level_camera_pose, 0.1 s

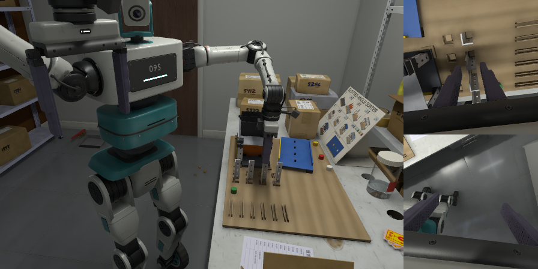R -202 196 478, 0 100 0, -64 0 -77, 128. L 254 548 930, 0 100 1, -13 1 -99, 38. Base. Camera 684, 0 44 90, 100 -1 0
R449549369500600500436500423128 L563637483500600501487501401038 B500500500

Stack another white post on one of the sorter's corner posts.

L564638483500600500487500401038
